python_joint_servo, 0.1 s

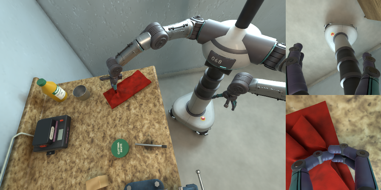R joints 115 18 -20 48 5 -49 97, 460 -404 932, 22 -22 -95, -54 -84 7, 0, tips 0 -5 83, 8 -1 84, -8 1 85. L joints 121 38 60 137 101 66 1, 224 109 921, 0 0 -100, 0 -100 0, 83, tips 0 50 96, 8 -49 97, -8 -49 97. Torso joints 302. Camera 634 33 1569, -31 -37 -88, -60 79 -12
right.servo_j([2.015, 0.313, -0.350, 0.843, 0.089, -0.862, 1.688])
right.gripper.move(0.000)
right.move_thumb(0.000, -0.005, 0.083)
right.move_index(0.008, -0.001, 0.084)
right.move_middle(-0.008, 0.001, 0.085)
left.servo_j([2.119, 0.660, 1.043, 2.394, 1.754, 1.152, 0.010])
left.gripper.move(0.083)
left.move_thumb(0.000, 0.050, 0.096)
left.move_index(0.008, -0.049, 0.097)
left.move_middle(-0.008, -0.049, 0.097)
torso.move(0.302)

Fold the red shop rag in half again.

right.servo_j([1.996, 0.294, -0.374, 0.852, 0.099, -0.834, 1.757])
right.move_thumb(0.000, -0.001, 0.080)
right.move_index(0.008, -0.004, 0.082)
right.move_middle(-0.008, -0.004, 0.082)
